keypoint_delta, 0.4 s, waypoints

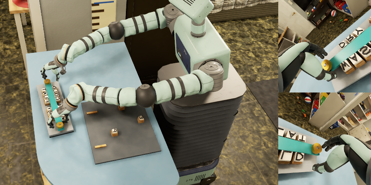R -346 1247 1266, 0 100 0, -98 0 22, 50, tips 13 8 104, 20 71 105, 5 71 105. L -263 1253 987, 0 100 0, 90 0 43, 51, tips 13 -8 104, 20 -71 105, 5 -72 105. Base. Camera 1308, 5 72 69, 100 -8 0

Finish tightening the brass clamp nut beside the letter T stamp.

R498487501506500503495501495t500500500i500500500m500500500 L500500499499501500500501499t500500500i500500500m500500500 B500500500
